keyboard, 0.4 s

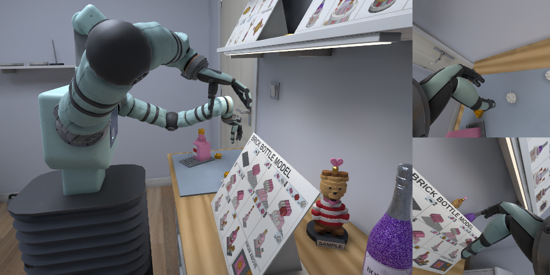R 55 121 642, 21 95 -23, 97 -24 -7, 81, tips 13 -10 103, 18 89 104, 3 89 105. L 136 365 1168, -1 100 0, -56 -1 -83, 44, tips 12 -11 105, 18 -68 105, 3 -68 105. Base. Camera 504, 0 29 96, 100 2 0

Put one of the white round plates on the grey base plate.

L> d8 f26 s5 q14
